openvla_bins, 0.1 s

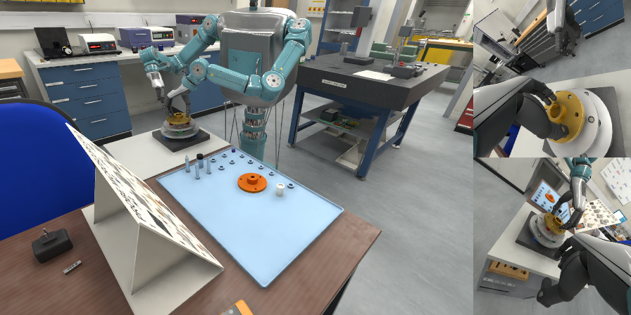R -366 -272 1160, -2 85 53, 39 50 -78, 30, tips 16 16 107, 16 78 108, 6 44 74. L -248 -188 1025, -3 85 52, 100 7 -6, 55, tips 15 -12 125, 24 -81 125, 6 -82 125. Base. Camera 514, 3 -85 -53

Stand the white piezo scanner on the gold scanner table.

128 128 128 128 128 128 79 128 128 128 128 128 128 128 128 128 128 127 127 128 128 128 144 128 128 128 128 128 128 128 128 128 128 128 128
